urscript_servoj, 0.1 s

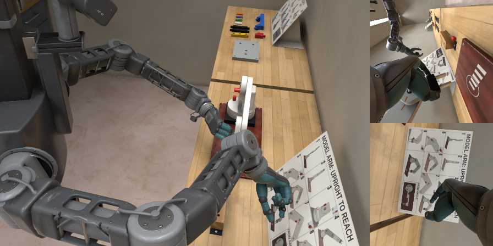R joints 103 37 -106 93 -124 79 -161, 642 -250 211, 6 -70 -71, 89 37 -28, 15, tips 15 26 124, 15 68 125, 6 43 74, -10 40 66. L joints 73 53 -96 83 6 31 3, 657 167 118, 82 -40 -41, 34 91 -23, 31, tips 16 -16 125, 14 -79 125, 7 -45 63, -10 -43 56. Torso joints 393. Base. Camera 281 -771 978, 15 77 -63, 99 -17 3
servoj([1.7890, 0.6508, -1.8545, 1.6181, -2.1559, 1.3768, -2.8144]) # right
rq_move(215) # right
set_thumb([0.015, 0.026, 0.124]) # right
set_index([0.015, 0.068, 0.125]) # right
set_middle([0.006, 0.043, 0.074]) # right
set_ring([-0.010, 0.040, 0.066]) # right
servoj([1.2722, 0.9290, -1.6829, 1.4521, 0.0965, 0.5414, 0.0600]) # left
rq_move(174) # left
set_thumb([0.016, -0.016, 0.125]) # left
set_index([0.014, -0.079, 0.125]) # left
set_middle([0.007, -0.045, 0.063]) # left
set_ring([-0.010, -0.043, 0.056]) # left
set_torso([0.393])
set_base([0.000, 0.000, 0.0000])

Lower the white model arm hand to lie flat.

servoj([1.7887, 0.6500, -1.8544, 1.6171, -2.1558, 1.3765, -2.8144]) # right
rq_move(214) # right
servoj([1.3765, 0.9401, -1.7808, 1.4912, -0.0293, 0.4597, 0.0998]) # left
rq_move(214) # left
set_thumb([0.017, -0.048, 0.115]) # left
set_index([0.019, -0.046, 0.117]) # left
set_middle([0.007, -0.044, 0.063]) # left
set_base([0.000, 0.000, 0.0002])
